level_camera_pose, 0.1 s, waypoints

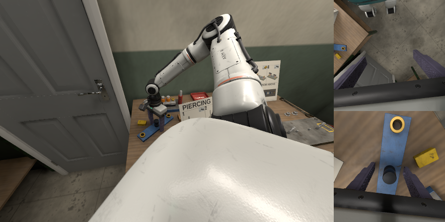R -61 502 451, 0 100 0, -73 0 68, 77. L -295 25 -11, 0 100 0, -47 0 -88, 128. Base. Head -62 40. Camera 515, 0 65 76, 100 0 0
R485626363500600500427500568077 L426506247500600500453500412128 B500500500 E500500

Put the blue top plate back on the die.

R485625363500600500427500569037 B499500500 E501500
